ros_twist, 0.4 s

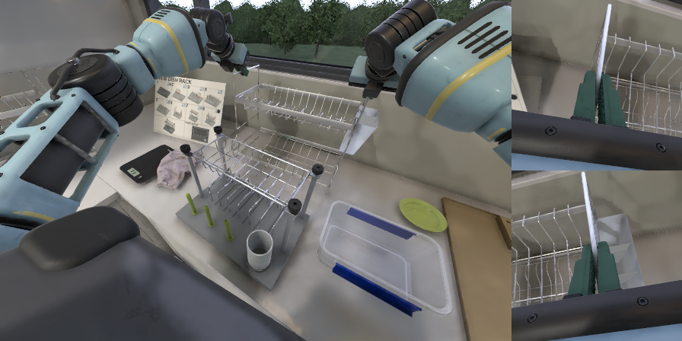R 754 -27 1188, 76 -6 -65, -8 -100 0, 5. L 786 393 1192, 76 -6 -65, -8 -100 0, 5. Base. Head 26 43. Camera 169 37 1356, 65 33 -68, 45 -90 0

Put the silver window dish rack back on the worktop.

right_twist: {linear: {x: 0.001, y: 0.000, z: -0.004}, angular: {x: 0.01, y: 0.02, z: -0.01}}
right_gripper: {position: 0.045}
left_twist: {linear: {x: 0.001, y: 0.001, z: -0.003}, angular: {x: 0.00, y: 0.03, z: 0.00}}
left_gripper: {position: 0.045}
cmd_vel: {linear: {x: 0.000, y: 0.000}, angular: {z: 0.000}}
head: {pan: 0.00, tilt: 0.00}
